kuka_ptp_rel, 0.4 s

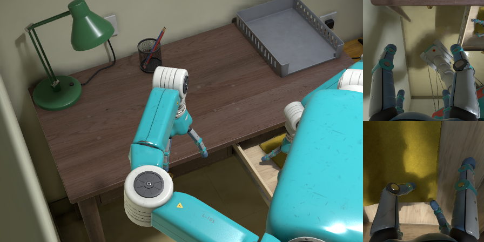R joints -13 69 -36 115 -133 59 120, 188 -424 678, -1 4 -100, -13 99 4, 44, tips 0 -29 123, 90 0 114, 0 29 123, -92 0 112. L joints 101 16 -68 78 -81 96 -8, 415 -55 1080, 0 0 -100, 0 -100 0, 126, tips 0 73 123, 73 0 123, 0 -73 123, -73 0 123. Torso joints 466. Camera -19 838 2197, 29 -63 -72, -93 -37 -6

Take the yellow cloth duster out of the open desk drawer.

R: PTP_REL {A1 0.26, A2 -1.16, A3 -0.55, A4 -1.38, A5 -0.64, A6 -0.36, A7 -0.52}
L: PTP_REL {A1 0.01, A2 -0.03, A3 -0.01, A4 -0.06, A5 0.00, A6 0.00, A7 -0.02}
